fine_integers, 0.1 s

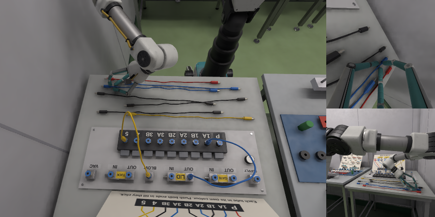R 338 -587 16, -8 -74 -67, -89 -24 37, 15, tips 0 -13 199, 12 7 199, -12 7 199. Base. Camera 762 -381 654, -43 0 -90, 3 100 -1
33847,-58700,1551,19753,-12770,4732,1459,0,-1311,19926,1234,743,19948,-1178,675,19931,0,0,0

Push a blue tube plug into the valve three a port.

33831,-58706,1499,19756,-12767,4722,1246,0,-1224,19962,984,543,19948,-928,575,19931,3,-2,-2
